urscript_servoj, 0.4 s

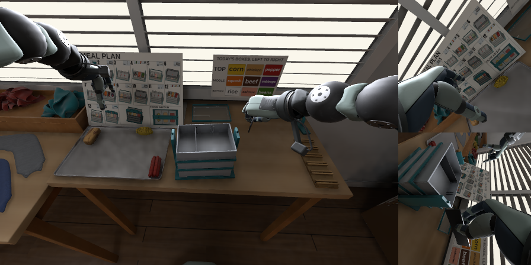R joints 159 43 40 122 26 -7 -85, 499 -136 199, 53 -11 -84, 35 93 11, 0, tips 13 34 104, 20 45 105, 5 45 105, -8 36 47. L joints 167 20 9 97 28 -30 -20, 542 296 230, -1 1 -100, -100 -10 1, 54, tips 12 6 104, 13 -83 106, 5 -36 62, -8 -34 55. Torso joints 638. Base. Head 3 46. Camera 134 4 513, 69 3 -72, 5 -100 0
servoj([2.7781, 0.7559, 0.7027, 2.1223, 0.4587, -0.1214, -1.4828]) # right
rq_move(255) # right
set_thumb([0.013, 0.034, 0.104]) # right
set_index([0.020, 0.045, 0.105]) # right
set_middle([0.005, 0.045, 0.105]) # right
set_ring([-0.008, 0.036, 0.047]) # right
servoj([2.9081, 0.3529, 0.1603, 1.6864, 0.4813, -0.5182, -0.3525]) # left
rq_move(85) # left
set_thumb([0.012, 0.006, 0.104]) # left
set_index([0.013, -0.083, 0.106]) # left
set_middle([0.005, -0.036, 0.062]) # left
set_ring([-0.008, -0.034, 0.055]) # left
set_torso([0.638])
set_base([0.000, 0.000, 0.0000])
set_head([0.0455, 0.7993])

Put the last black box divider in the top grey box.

servoj([2.7490, 0.6811, 0.8165, 2.0353, 0.3361, -0.3494, -1.5846]) # right
set_thumb([0.014, 0.045, 0.100]) # right
set_index([0.018, 0.039, 0.103]) # right
set_middle([0.005, 0.041, 0.103]) # right
servoj([2.9072, 0.3532, 0.1603, 1.6870, 0.4809, -0.5167, -0.3522]) # left
set_thumb([0.012, 0.006, 0.105]) # left
set_index([0.012, -0.085, 0.105]) # left
set_middle([0.005, -0.037, 0.062]) # left
set_base([0.000, 0.000, 0.0001])
